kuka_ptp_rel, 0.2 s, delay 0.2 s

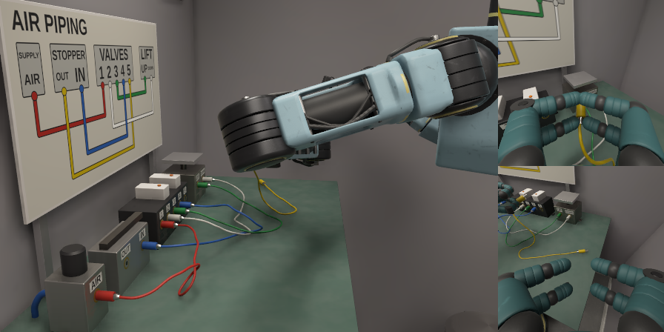R joints 26 33 -5 103 71 -78 57, 570 -191 173, 49 66 -57, 80 -59 0, 22, tips 19 -19 109, 19 19 109, -19 19 109, -19 -19 109. L joints 69 49 -97 125 163 77 9, 560 141 162, 98 0 -18, 0 -100 0, 0, tips 19 4 109, 19 -6 110, -19 -10 110, -19 10 110. Torso joints 706. Base. Camera -128 888 380, 63 -73 -25, -76 -65 0

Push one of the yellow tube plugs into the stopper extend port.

R: GRIP(21.6)
L: PTP_REL {A1 -1.20, A2 4.61, A3 -0.06, A4 2.46, A5 0.14, A6 4.72, A7 1.90}
